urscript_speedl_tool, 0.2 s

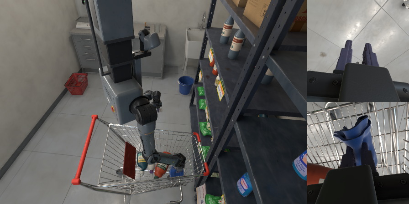R 230 1482 712, 0 100 0, 3 0 -100, 16. L 40 1241 1208, 0 100 0, -93 0 -37, 24. Base. Camera 2093, 1 68 74, 100 -1 0

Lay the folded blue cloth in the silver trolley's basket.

speedl(in_tool([-0.001, -0.001, 0.034, 0.00, 0.00, 0.00]), a=5) # right
rq_move(231) # right
speedl(in_tool([-0.001, -0.001, 0.028, 0.00, 0.00, 0.00]), a=5) # left
rq_move(190) # left
set_base([0.000, 0.000, 0.00])
